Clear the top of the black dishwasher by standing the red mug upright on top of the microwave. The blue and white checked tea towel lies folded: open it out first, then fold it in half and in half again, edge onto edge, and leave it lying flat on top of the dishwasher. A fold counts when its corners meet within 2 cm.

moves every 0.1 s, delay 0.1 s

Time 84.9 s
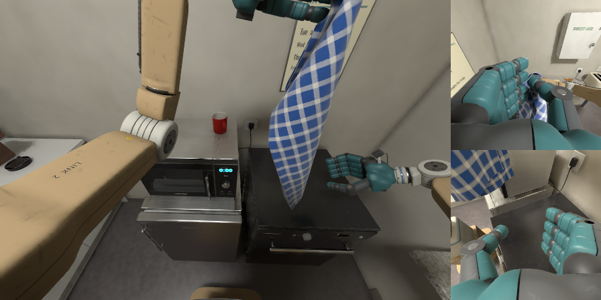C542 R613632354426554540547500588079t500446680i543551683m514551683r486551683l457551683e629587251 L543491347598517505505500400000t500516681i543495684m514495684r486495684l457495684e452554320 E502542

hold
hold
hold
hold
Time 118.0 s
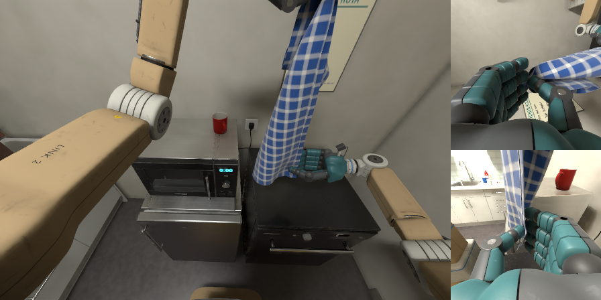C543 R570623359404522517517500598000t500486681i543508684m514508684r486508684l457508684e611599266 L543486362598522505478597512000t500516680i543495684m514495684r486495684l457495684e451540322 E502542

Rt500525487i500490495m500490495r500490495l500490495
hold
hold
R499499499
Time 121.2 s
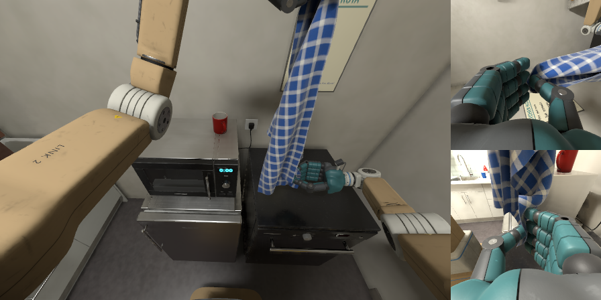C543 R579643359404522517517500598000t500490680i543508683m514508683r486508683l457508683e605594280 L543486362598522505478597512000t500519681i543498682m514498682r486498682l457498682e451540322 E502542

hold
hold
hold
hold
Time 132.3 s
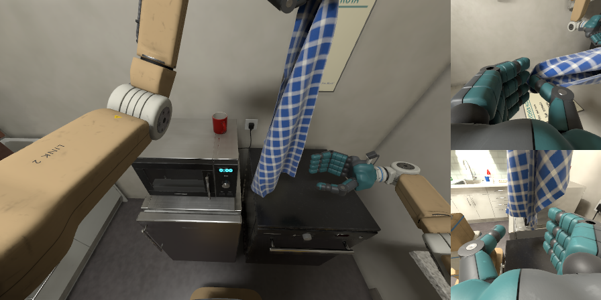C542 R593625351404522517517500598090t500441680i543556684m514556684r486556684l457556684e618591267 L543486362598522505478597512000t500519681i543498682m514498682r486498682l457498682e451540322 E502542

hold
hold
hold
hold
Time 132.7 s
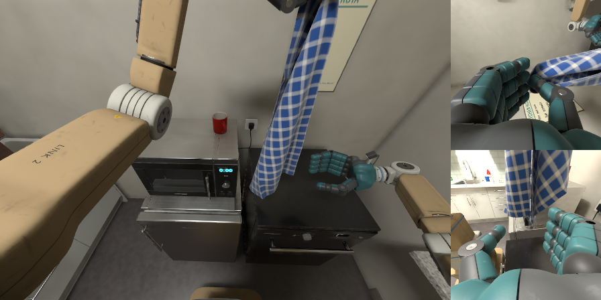C543 R593625351404522517517500598090t500441680i543556684m514556684r486556684l457556684e618591267 L543486362598522505478597512000t500519681i543498682m514498682r486498682l457498682e451540322 E502542

hold
hold
hold
hold
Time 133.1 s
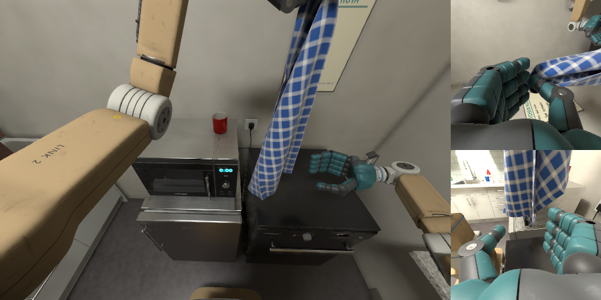C543 R593625351404522517517500598090t500441680i543556684m514556684r486556684l457556684e618591267 L543486362598522505478597512000t500519681i543498682m514498682r486498682l457498682e451540322 E502542

hold
hold
hold
hold
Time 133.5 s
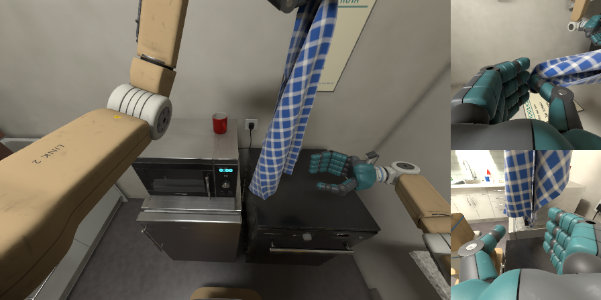C543 R593625351404522517517500598090t500441680i543556684m514556684r486556684l457556684e618591267 L543486362598522505478597512000t500519681i543498682m514498682r486498682l457498682e451540322 E502542

hold
hold
hold
hold
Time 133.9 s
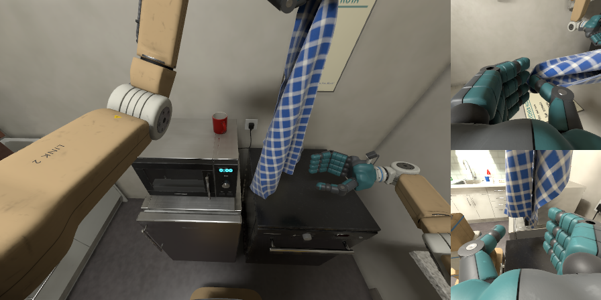C543 R593625351404522517517500598090t500441680i543556684m514556684r486556684l457556684e618591267 L543486362598522505478597512000t500519681i543498682m514498682r486498682l457498682e451540322 E502542

hold
hold
hold
hold
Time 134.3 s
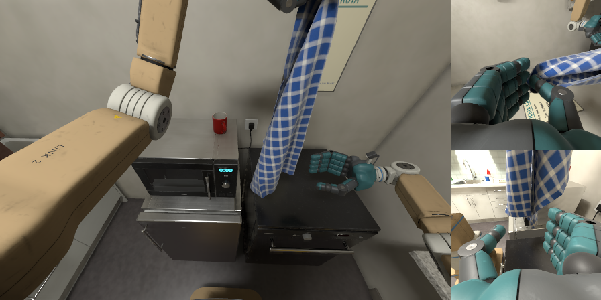C543 R593625351404522517517500598090t500441680i543556684m514556684r486556684l457556684e618591267 L543486362598522505478597512000t500519681i543498682m514498682r486498682l457498682e451540322 E502542

hold
hold
hold
hold
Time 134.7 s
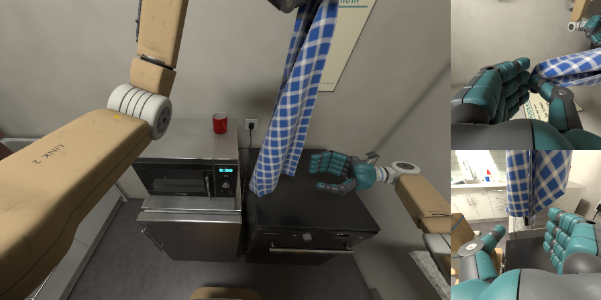C543 R593625351404522517517500598090t500441680i543556684m514556684r486556684l457556684e618591267 L543486362598522505478597512000t500519681i543498682m514498682r486498682l457498682e451540322 E502542

hold
hold
hold
hold
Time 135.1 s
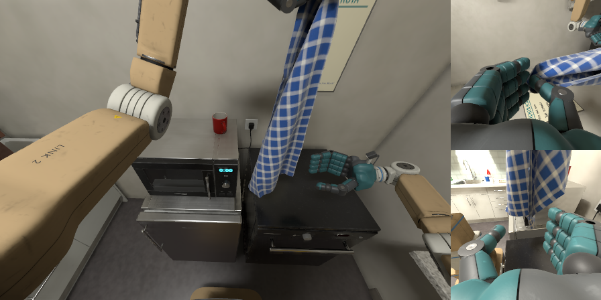C543 R593625351404522517517500598090t500441680i543556684m514556684r486556684l457556684e618591267 L543486362598522505478597512000t500519681i543498682m514498682r486498682l457498682e451540322 E502542

hold
hold
hold
hold
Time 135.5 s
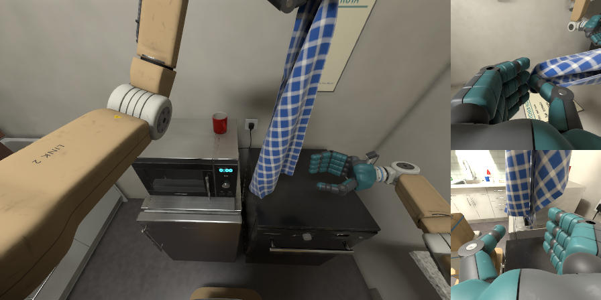C543 R593625351404522517517500598090t500441680i543556684m514556684r486556684l457556684e618591267 L543486362598522505478597512000t500519681i543498682m514498682r486498682l457498682e451540322 E502542

hold
hold
hold
hold
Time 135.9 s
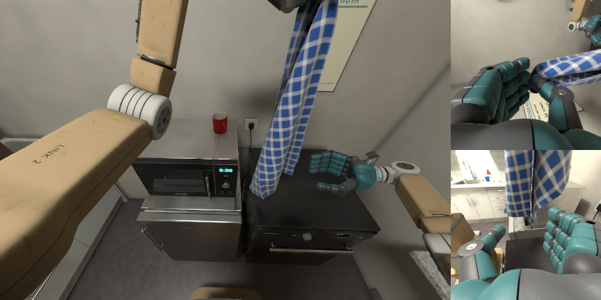C543 R593625351404522517517500598090t500441680i543556684m514556684r486556684l457556684e618591267 L543486362598522505478597512000t500519681i543498682m514498682r486498682l457498682e451540322 E502542

hold
hold
hold
hold
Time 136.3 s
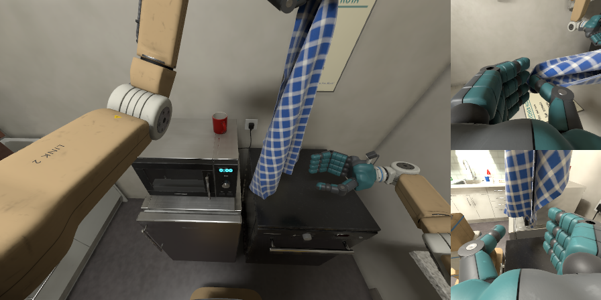C543 R593625351404522517517500598090t500441680i543556684m514556684r486556684l457556684e618591267 L543486362598522505478597512000t500519681i543498682m514498682r486498682l457498682e451540322 E502542

hold
hold
hold
hold
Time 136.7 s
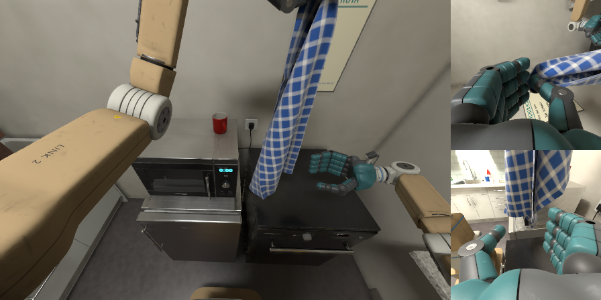C543 R593625351404522517517500598090t500441680i543556684m514556684r486556684l457556684e618591267 L543486362598522505478597512000t500519681i543498682m514498682r486498682l457498682e451540322 E502542

hold
hold
hold
hold
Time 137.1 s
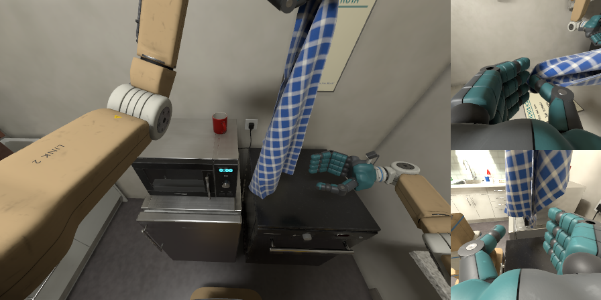C543 R593625351404522517517500598090t500441680i543556684m514556684r486556684l457556684e618591267 L543486362598522505478597512000t500519681i543498682m514498682r486498682l457498682e451540322 E502542

hold
hold
hold
hold
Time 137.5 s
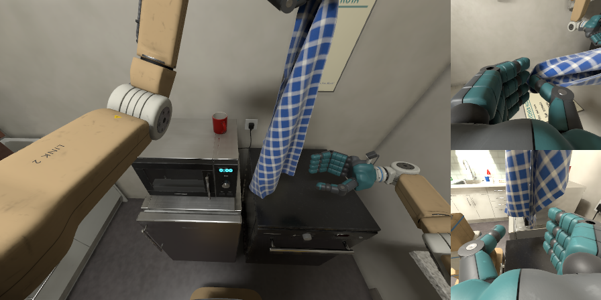C543 R593625351404522517517500598090t500441680i543556684m514556684r486556684l457556684e618591267 L543486362598522505478597512000t500519681i543498682m514498682r486498682l457498682e451540322 E502542

hold
hold
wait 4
R485498502t500506500i500495500m500495500r500495500l500495500
R473499506t500511500i500489500m500489500r500489500l500489500
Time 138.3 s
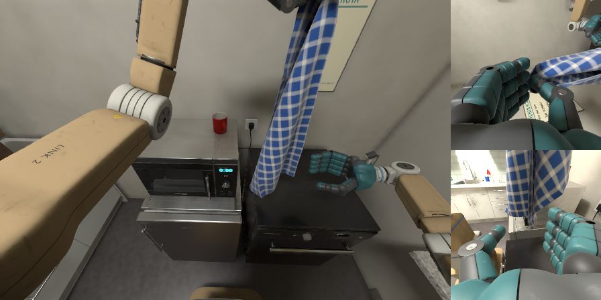C543 R593625351404522517517500598089t500441680i543556684m514556684r486556684l457556684e618591267 L543486362598522505478597512000t500519681i543498682m514498682r486498682l457498682e451540322 E502542

R468499507t500512500i500488500m500488500r500488500l500488500
R471499506t500506500i500495500m500495500r500495500l500495500
R473501505t500507499i500498499m500498499r500498499l500498499
R476502504t500502500i500498500m500498500r500498500l500498500
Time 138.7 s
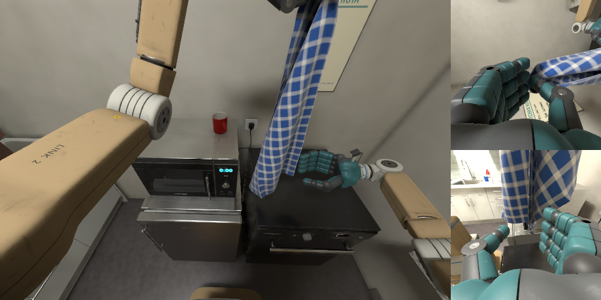C543 R581626355404522517517500599070t500450680i543546684m514546684r486546684l457546684e615596266 L543486362598522505478597512000t500519681i543498682m514498682r486498682l457498682e451540322 E502542

R478501502t500505500i500495500m500495500r500495500l500495500
R480501502t500508500i500496500m500496500r500496500l500496500
R480502502t500502500i500498500m500498500r500498500l500498500
R481502502t500504500i500498500m500498500r500498500l500498500
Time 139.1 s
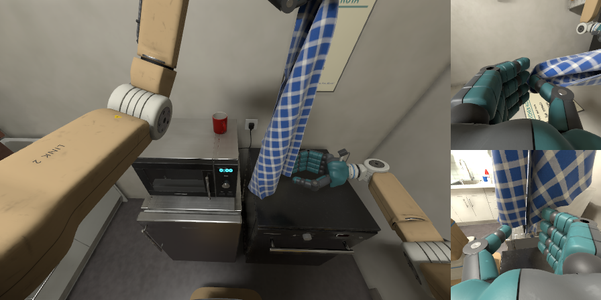C543 R572628357404522517517500598061t500455680i543542684m514542684r486542684l457542684e611600266 L543486362598522505478597512000t500519681i543498682m514498682r486498682l457498682e451540322 E502542

R487500500t500499500i500499500m500499500r500499500l500499500
hold
R499498498t500499500
Rt500503500i500497500m500497500r500497500l500497500
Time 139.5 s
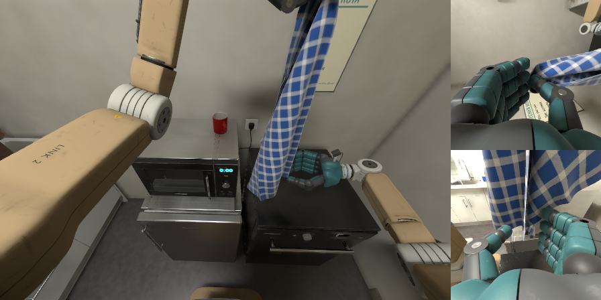C543 R568628357404522517517500598060t500456680i543541684m514541684r486541684l457541684e609602266 L543486362598522505478597512000t500519681i543498682m514498682r486498682l457498682e451540322 E502542

Rt500505500i500495500m500495500r500495500l500495500
Ri500495500m500495500r500495500l500495500
Rt500505500i500495500m500495500r500495500l500495500
Rt500505500i500495500m500495500r500495500l500495500
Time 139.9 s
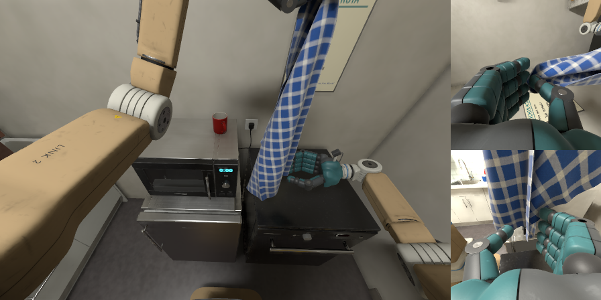C543 R568629357404522517517500598052t500459680i543537684m514537684r486537684l457537684e609602266 L543486362598522505478597512000t500519681i543498682m514498682r486498682l457498682e451540322 E502542

Rt500505500i500495500m500495500r500495500l500495500
Rt500505500i500495500m500495500r500495500l500495500
Rt500505500i500495500m500495500r500495500l500495500
Rt500505500i500495500m500495500r500495500l500495500
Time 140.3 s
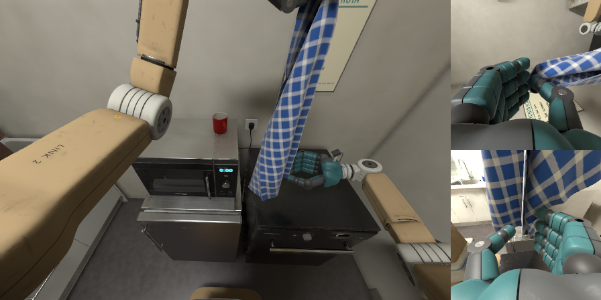C543 R568629357404522517517500598041t500464680i543531684m514531684r486531684l457531684e609602266 L543486362598522505478597512000t500519681i543498682m514498682r486498682l457498682e451540322 E502542

Rt500505500i500495500m500495500r500495500l500495500
Rt500505500i500495500m500495500r500495500l500495500
Rt500505500i500495500m500495500r500495500l500495500
Rt500505500i500495500m500495500r500495500l500495500
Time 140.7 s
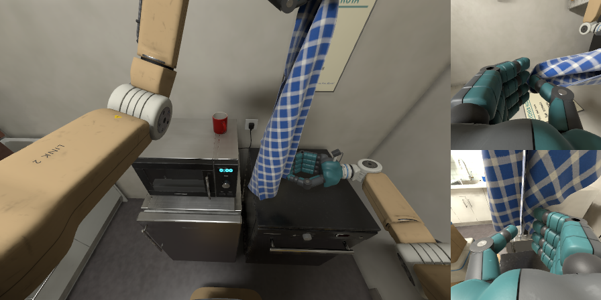C543 R568629357404522517517500598030t500469680i543525684m514525684r486525684l457525684e609602266 L543486362598522505478597512000t500519681i543498682m514498682r486498682l457498682e451540322 E502542

Rt500505500i500495500m500495500r500495500l500495500
Rt500505500i500495500m500495500r500495500l500495500
Rt500505500i500495500m500495500r500495500l500495500
Rt500505500i500495500m500495500r500495500l500495500
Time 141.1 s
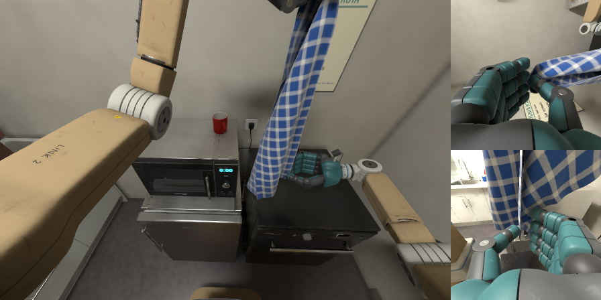C543 R568629357404522517517500598019t500474680i543519684m514519684r486519684l457519684e609602266 L543486362598522505478597512000t500519681i543498682m514498682r486498682l457498682e451540322 E502542

Rt500505500i500495500m500495500r500495500l500495500
Rt500505500i500495500m500495500r500495500l500495500
Rt500505500i500495500m500495500r500495500l500495500
Rt500505500i500495500m500495500r500495500l500495500
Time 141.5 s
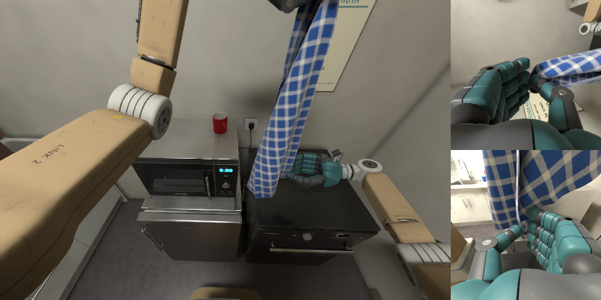C543 R568629357404522517517500598009t500479680i543513684m514513684r486513684l457513684e609602266 L543486362598522505478597512000t500519681i543498682m514498682r486498682l457498682e451540322 E502542

Rt500505500i500495500m500495500r500495500l500495500
Rt500505500i500495500m500495500r500495500l500495500
Rt500505500i500495500m500495500r500495500l500495500
Rt500505500i500495500m500495500r500495500l500495500
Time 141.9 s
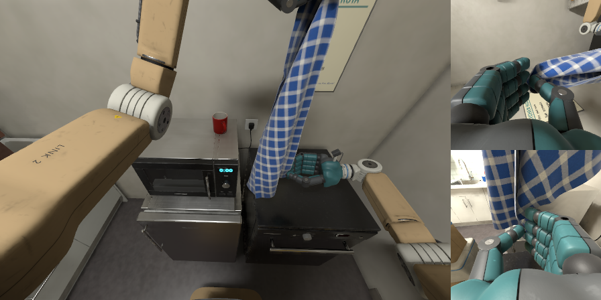C543 R568629357404522517517500598000t500484680i543508684m514508684r486508684l457508684e609602266 L543486362598522505478597512000t500519681i543498682m514498682r486498682l457498682e451540322 E502542

Rt500505500
Rt500505500
Rt500506500
Rt500506499
Rt500503499
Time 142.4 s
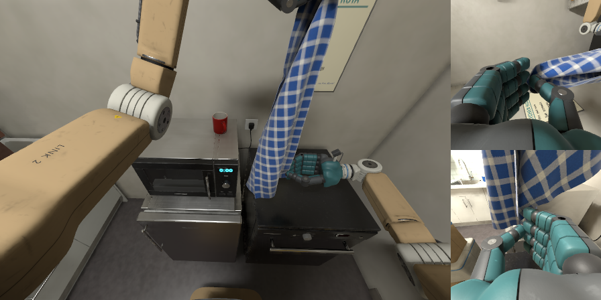C543 R568629357404522517517500598000t500487681i543505684m514505684r486505684l457505684e609602266 L543486362598522505478597512000t500519681i543498682m514498682r486498682l457498682e451540322 E502542

Rt500510495i500495498m500495498r500495498l500495498
Rt500518491i500491496m500491496r500491496l500491496
Rt500523488i500489495m500489495r500489495l500489495
hold
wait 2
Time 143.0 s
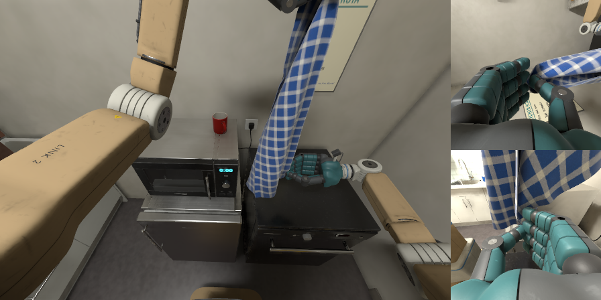C543 R568629357404522517517500598000t500489680i543503684m514503684r486503684l457503684e609602266 L543486362598522505478597512000t500519681i543498682m514498682r486498682l457498682e451540322 E502542

hold
hold
hold
hold
